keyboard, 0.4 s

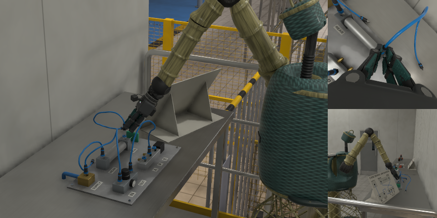R -125 917 1932, -58 81 -8, -13 1 99, 13. Base. Camera 1036, 1 40 92, 100 -3 0

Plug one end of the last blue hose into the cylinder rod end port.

> f16 x13
